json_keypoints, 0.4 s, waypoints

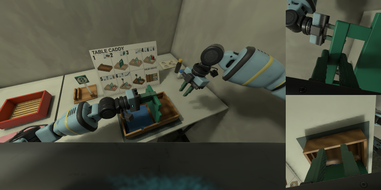R 470 -220 146, -9 23 -97, -94 -34 0, 27. L 410 -49 188, 32 -95 -1, -1 0 -100, 19. Base. Head 0 52. Camera 139 0 541, 62 0 -79, 0 -100 0
{"right": {"points": [480.7, -247.5, 262.0, 492.6, -212.1, 145.5, 448.3, -228.3, 145.6]}, "left": {"points": [372.4, 65.1, 188.9, 410.2, -48.6, 168.3, 410.6, -48.8, 207.6]}, "base": [0.0, 0.0, 0.000], "head": [0.001, 0.907]}

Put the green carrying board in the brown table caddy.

{"right": {"points": [480.9, -247.5, 262.5, 492.8, -212.1, 146.1, 448.5, -228.4, 146.2]}, "left": {"points": [371.7, 65.1, 178.8, 409.6, -48.7, 168.1, 409.6, -48.8, 188.1]}, "base": [0.1, 0.0, 0.000]}
